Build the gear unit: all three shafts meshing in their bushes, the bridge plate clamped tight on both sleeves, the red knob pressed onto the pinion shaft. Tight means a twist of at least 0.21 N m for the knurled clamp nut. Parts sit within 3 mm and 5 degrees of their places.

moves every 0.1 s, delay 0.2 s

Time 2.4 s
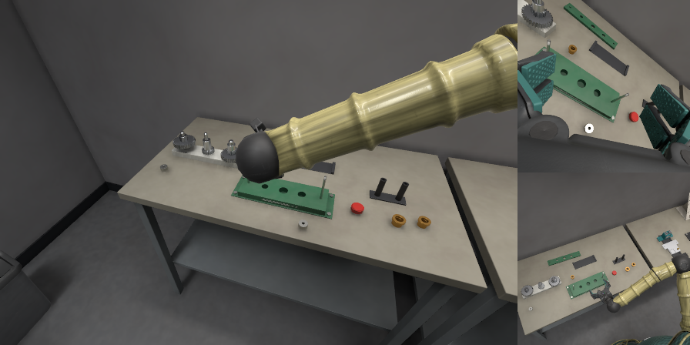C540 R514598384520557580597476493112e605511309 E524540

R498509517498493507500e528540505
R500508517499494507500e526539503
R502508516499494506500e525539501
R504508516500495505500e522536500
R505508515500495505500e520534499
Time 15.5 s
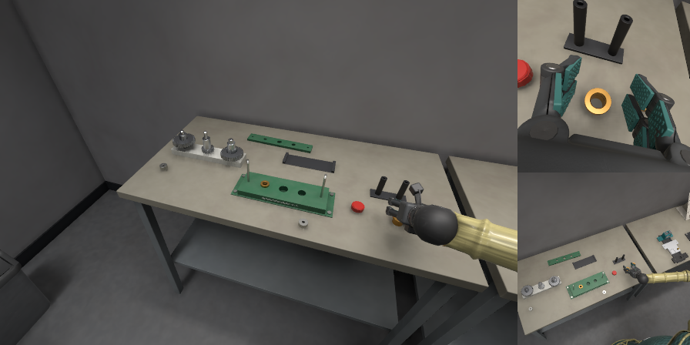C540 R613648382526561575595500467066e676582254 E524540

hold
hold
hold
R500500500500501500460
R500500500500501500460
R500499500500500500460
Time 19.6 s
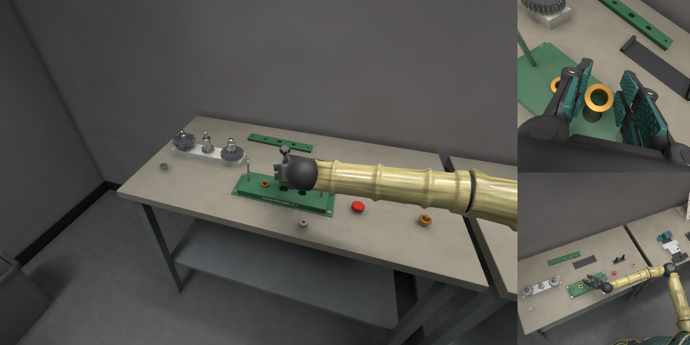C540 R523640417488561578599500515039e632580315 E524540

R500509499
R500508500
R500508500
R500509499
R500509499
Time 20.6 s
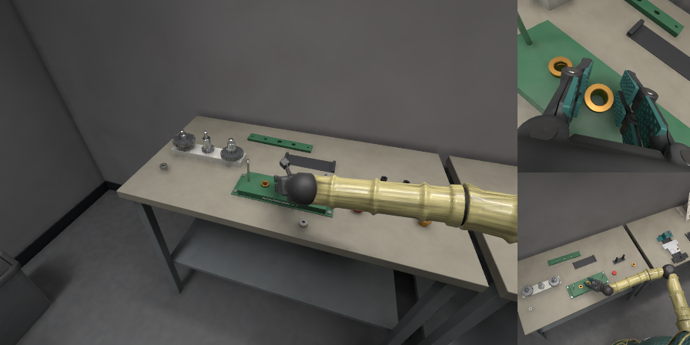C540 R523649415488561578599500515039e632586315 E524540

hold
hold
R501502500
hold
hold
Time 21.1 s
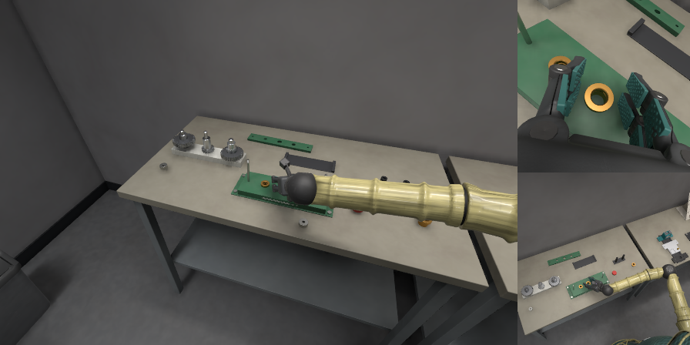C540 R523649414488561578599500515056e632586315 E524540

R500491500500500500506
R500480500500501500500
R500464500500503500500
R500455499500504500500
R500448500500505500500e498471501
R501446500500506500500e497471501
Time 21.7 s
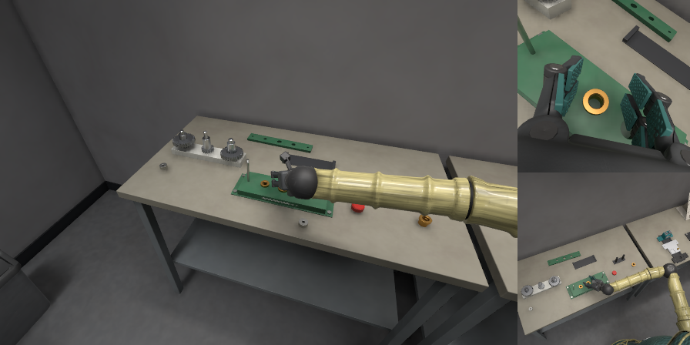C540 R523641414490561578599500513062e632580315 E524540

R505446498500506500500
R512448496500507500500
R527459491500508500500
R540472487500508499500
R548489484500508500500
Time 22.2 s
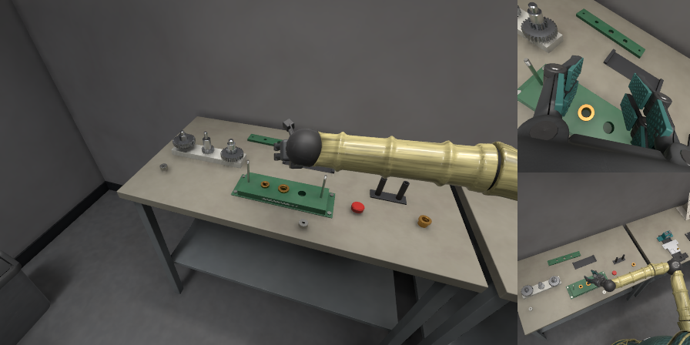C540 R526614413498561579600501502062e633564313 E524540

R551501484500507500500e531504471
R551512483500507500500
R551516483500506500500
R550517483500506499500
R550517483500506499500
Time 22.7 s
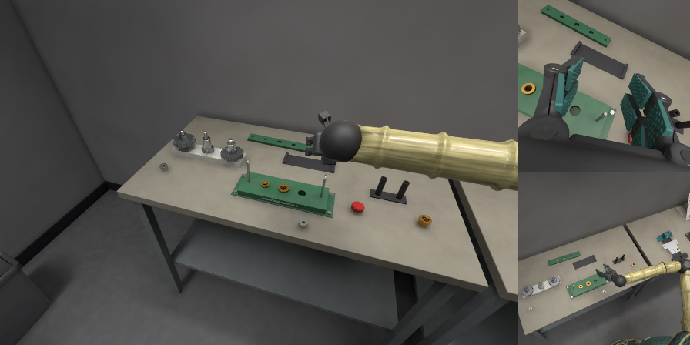C540 R551608405509561579599501488062e648561299 E524540

R550517483500506500500
R550518483500506500500e526514464
R550518483500505500500e524514463
R550517483500505500500e522511462
R549516483500506500500e521510462
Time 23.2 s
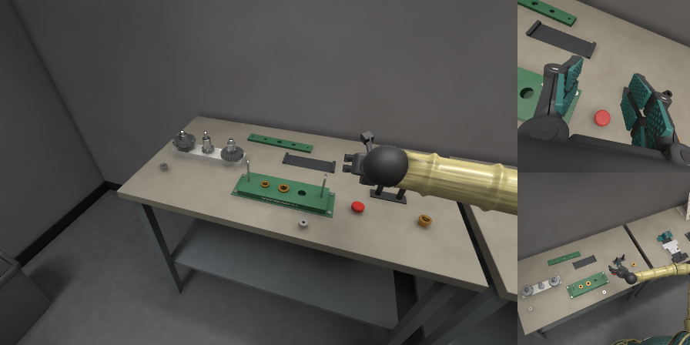C540 R578617396517561578598500478062e663567281 E524540

R549517483500506499500e519511463
R549517484500506499500
R548518484500506500500
R546517484500505500500
R544516484500505500500
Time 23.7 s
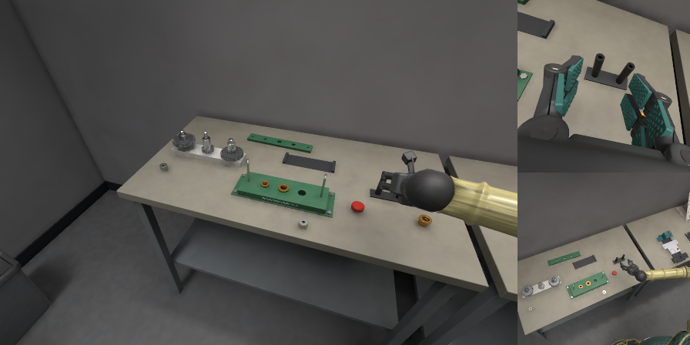C540 R605627387525560576595500468062e674572260 E524540

R541516486500505500500
R535516488500504500500
R522516492500503499500
R511513496500503499500e502510495
R503507499
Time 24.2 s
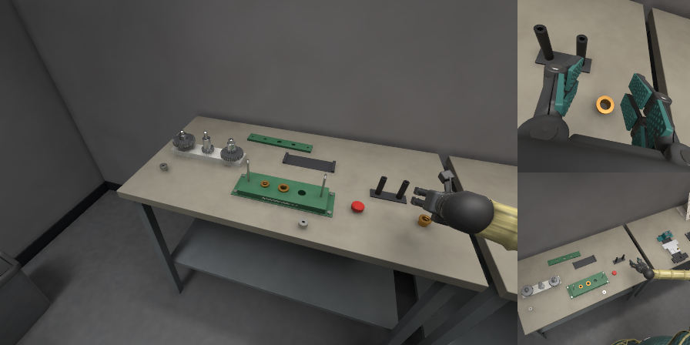C540 R628636379531560573592501460062e680576244 E524540

hold
hold
R499500500
R500502501
R502508504
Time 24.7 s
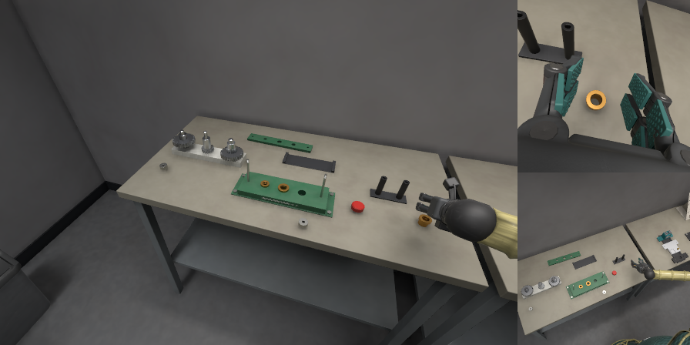C540 R631639378534560573591500458062e680579242 E524540

R503514506
R503519506
R502520505501500501500
R501518502
R500513500
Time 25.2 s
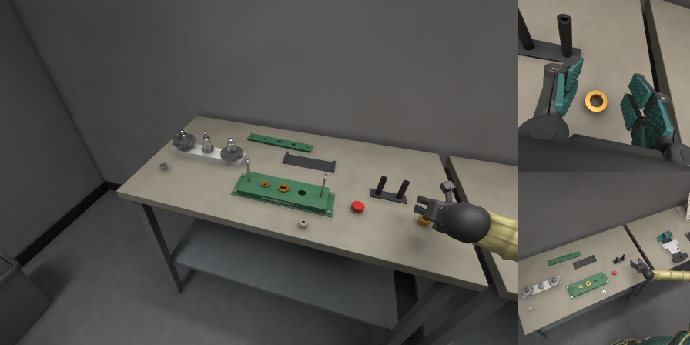C540 R632645380534560572591500458062e680581244 E524540

R499507500
R499503500
hold
hold
R499499500500500500460
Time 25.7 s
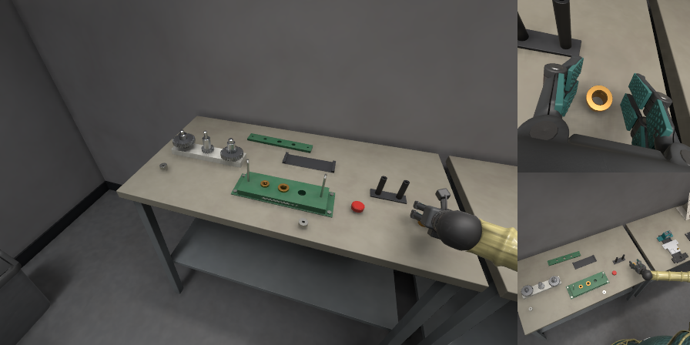C540 R633651380534560573591501458062e679584245 E524540

R499499500500500500460
R499499500500500500460
R500500500500500500461
R500498500
R500490500
